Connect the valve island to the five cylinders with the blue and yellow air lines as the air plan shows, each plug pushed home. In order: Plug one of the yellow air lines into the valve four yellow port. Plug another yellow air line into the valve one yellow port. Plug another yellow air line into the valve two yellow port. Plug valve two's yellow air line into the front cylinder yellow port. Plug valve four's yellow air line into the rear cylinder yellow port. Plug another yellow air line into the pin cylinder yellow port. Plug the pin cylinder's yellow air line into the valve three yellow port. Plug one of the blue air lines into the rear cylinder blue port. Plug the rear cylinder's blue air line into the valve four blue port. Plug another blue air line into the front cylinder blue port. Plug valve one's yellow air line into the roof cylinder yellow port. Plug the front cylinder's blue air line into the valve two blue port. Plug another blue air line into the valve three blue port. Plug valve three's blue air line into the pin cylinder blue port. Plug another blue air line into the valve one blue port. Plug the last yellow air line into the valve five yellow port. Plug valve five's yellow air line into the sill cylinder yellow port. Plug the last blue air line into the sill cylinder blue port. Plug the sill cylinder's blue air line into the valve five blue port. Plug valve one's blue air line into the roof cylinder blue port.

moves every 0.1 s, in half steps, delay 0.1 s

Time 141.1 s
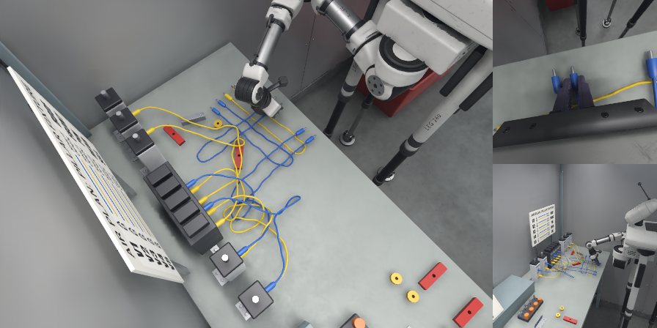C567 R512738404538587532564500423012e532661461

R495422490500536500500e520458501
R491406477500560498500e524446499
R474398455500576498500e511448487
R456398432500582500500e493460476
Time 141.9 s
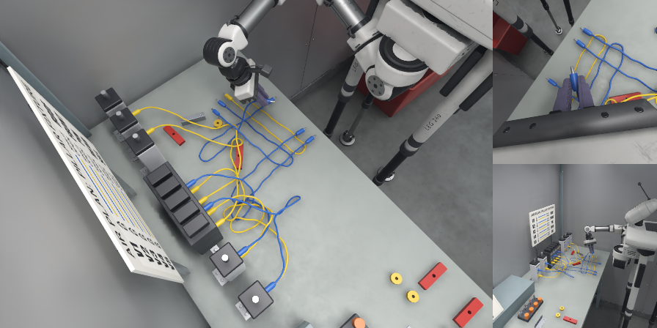C567 R501702386549587494488500401012e533648456

R441416409500588500500e469524482
R443432411498590500500e473526487
R451452413498592500500e482524495
R458474418498592500500e492516500
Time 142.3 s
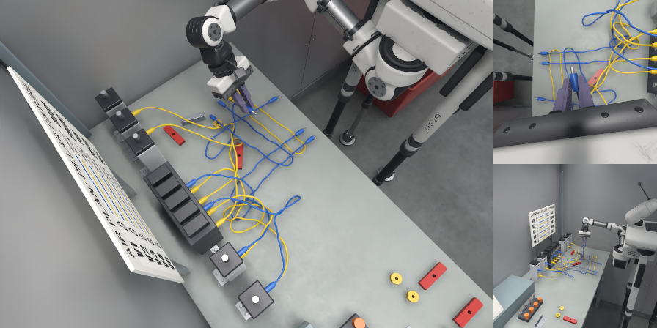C567 R488685367537587467432500426012e527652452

R470502424498592500500e508498506
R480522431500594502500e515492511
R485538435500594502500e516482507
R487546437500592502500e500490496
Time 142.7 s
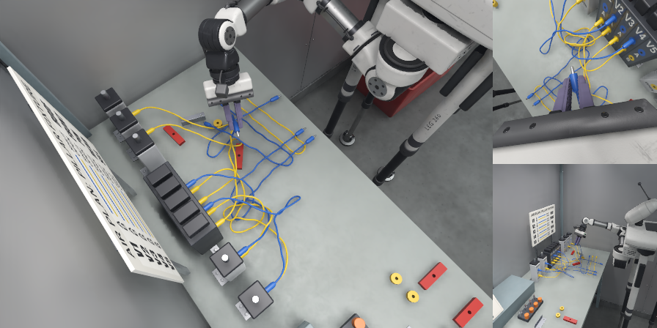C567 R482683351508587451401501484012e527652453

R485552441500588500500e485490481
R479556443498586502500e466502464
R469560444500580502500e447516449
R461562442500572502500e436518430
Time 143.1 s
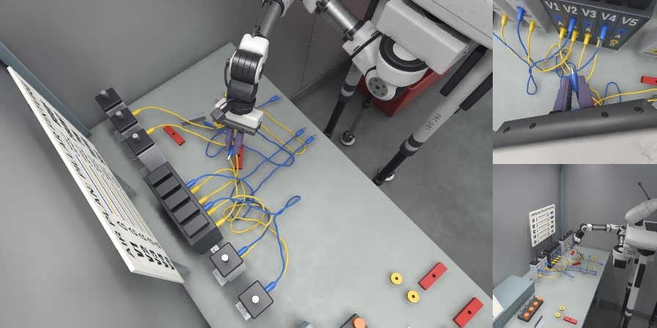C567 R478693339477587456411501546012e524650449

R455564446500552502500
R452562453500532502500
R458552464
R465540474500504500500
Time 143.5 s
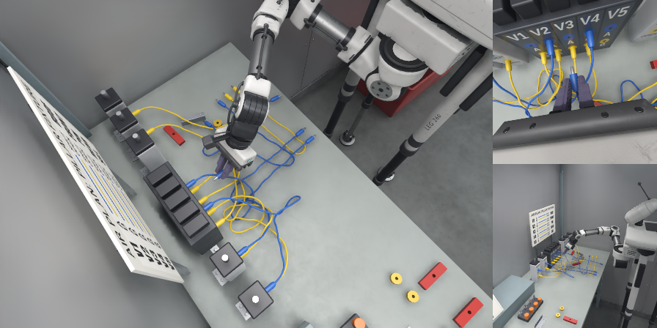C567 R469706328462587468436500577012e513654435

R481524485
hold
hold
R500500502
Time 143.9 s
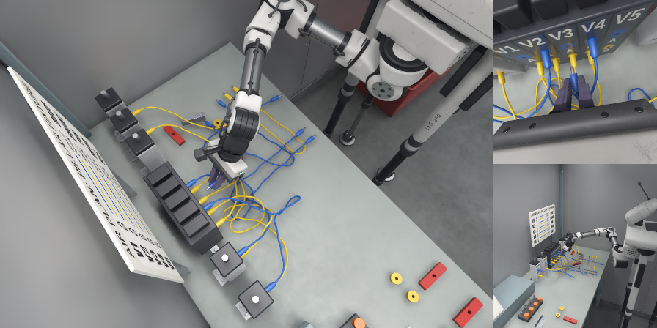C567 R465711324461587468437501578012e509657431

hold
hold
R485500487500502502500e495494486
R471500476
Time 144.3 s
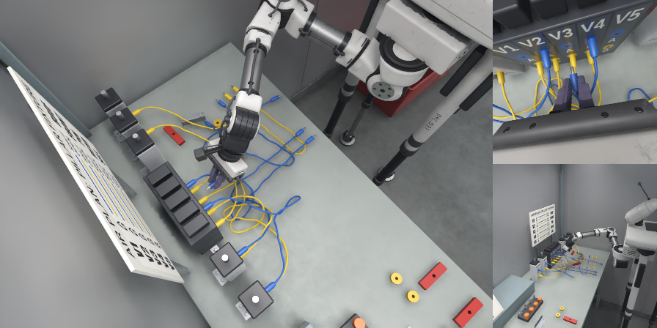C567 R465711324461587468437500578012e509657431

R468500470498502502500
R469500474498502502500
R473500479
R477498483500500502500
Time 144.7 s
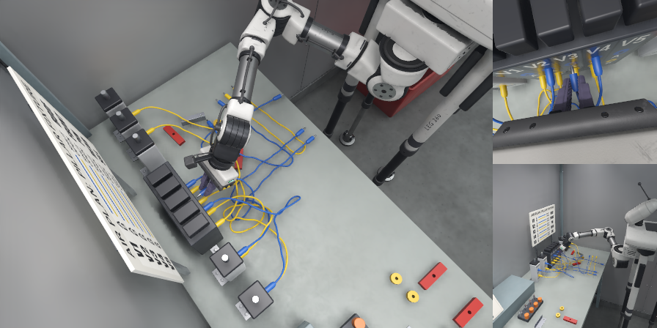C567 R458711319460586468439500579012e506658425

R479500483
R479500483e493498482
R483500485
hold
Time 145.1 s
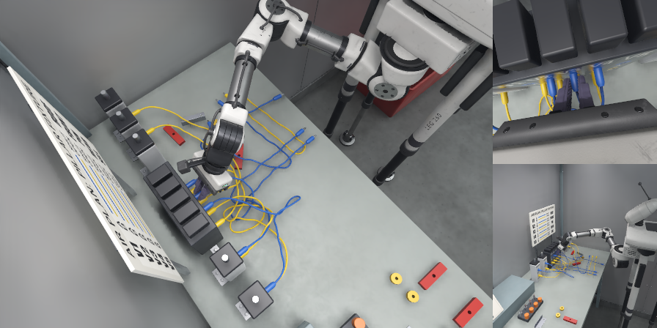C567 R455711316460586469438500579013e505658421

R494500496
R498500500
R500500500
hold
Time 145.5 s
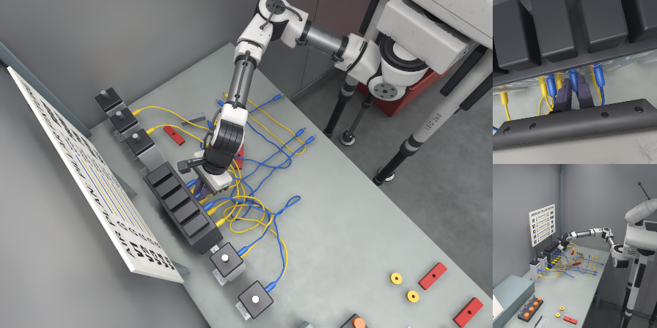C567 R455711316459586468438500579012e505658421

hold
R500500500500500500515
R500500500500500500513
hold
hold
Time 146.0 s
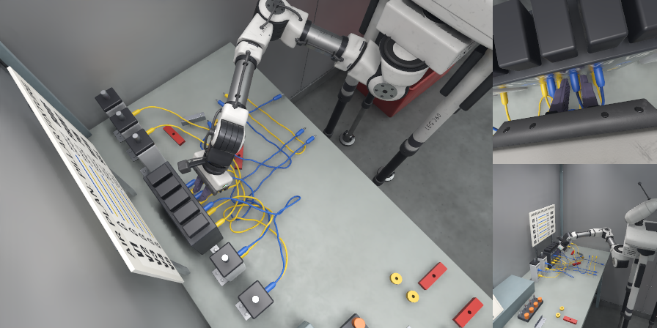C567 R455711316459586468438500579027e505658422

R506488504
R513468511
R527448523500494500500
R540438538500482500500e531476552
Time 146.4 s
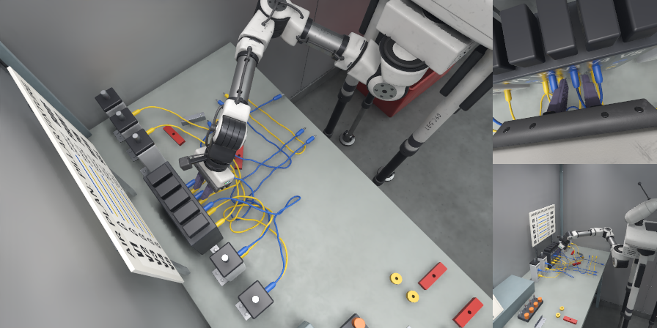C567 R457707318459586468438500578025e506657423

R551450557500464500500e540496576
R556474571500442500500e543534594
R556500579500426498500e543566598
R554514581500418498500
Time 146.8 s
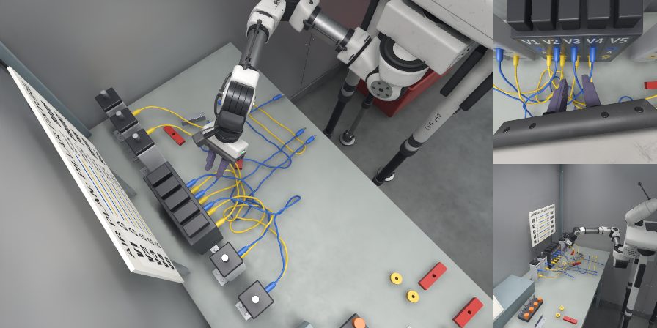C567 R468699330471585457417499556025e513657438

R554520581500416498500
R554520581500416500500e533582554
R554520583500416500500e528568538
R554520585502416498500e523558527
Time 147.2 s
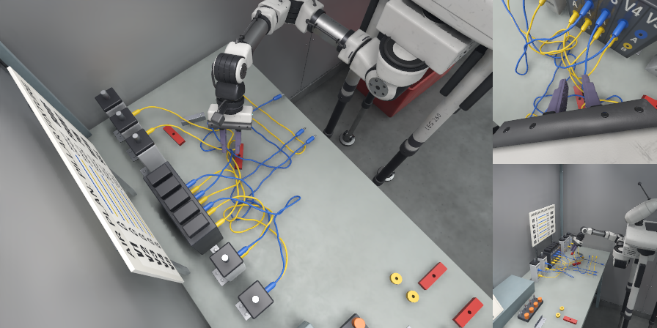C567 R479702347499586448400499500025e521674453

R553522587502416498500e517548519
R551522589502418500500e515540513
R553522589502416500500e513536511
R551520591502416500500e519490517
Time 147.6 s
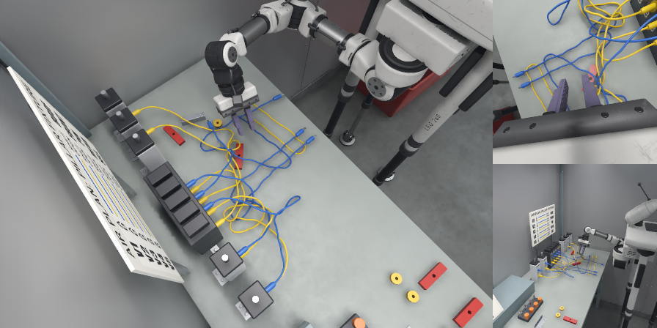C567 R490706365527586457417499445025e525685458

R551526593502416498500
R549520593502416498500
R547520593502416498500
R545520595502416500500e547358529
